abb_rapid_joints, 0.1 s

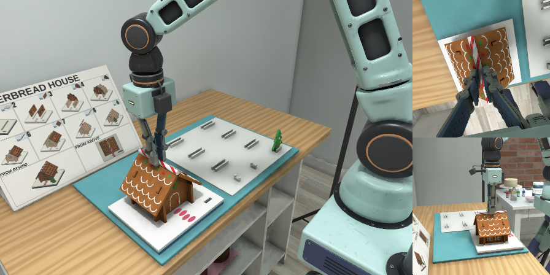R joints -9 22 21 102 -10 57 34, 455 206 170, 0 0 -100, -1 -100 0, 10. Torso joints 373. Base. Camera -48 572 579, 59 -63 -51, -74 -68 -2
MoveAbsJ [-8.7,22.0,21.4,102.3,-9.6,57.4,34.2], vmax, fine, tool0;
g_MoveTo 9.5;
Set_torso [373.2];
Set_base [0.0,0.0,0.0];

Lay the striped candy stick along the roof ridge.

MoveAbsJ [-8.6,22.0,21.4,102.5,-9.6,57.2,34.0], vmax, fine, tool0;
g_MoveTo 0.0;
Set_base [-0.2,-0.2,0.0];
